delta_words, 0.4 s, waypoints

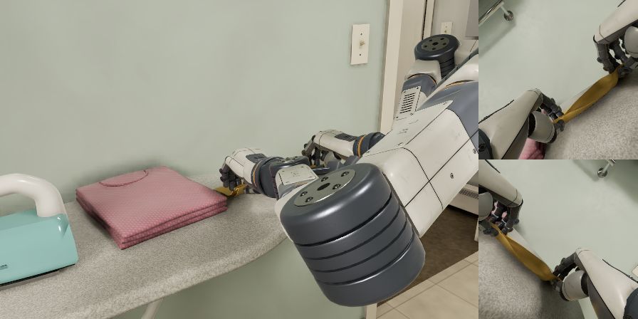R 144 289 768, -36 78 51, -50 -62 60, 0, tips 17 44 122, 22 58 126, 4 59 125, -13 53 121, -28 55 109. L 0 291 687, -27 79 56, 28 62 -74, 1, tips 16 -43 121, 21 -58 125, 4 -59 125, -12 -53 122, -28 -55 109. Camera 1196, -2 32 95, 100 5 0

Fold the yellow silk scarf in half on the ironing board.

R left 3 up 2 away 2 tipaway 0t500507497i499492497m500495498r500501500l500501500 L left 2 up 2 away 3 tipaway 0 close 1t501495498i500507497m500504498r500499500l500499500
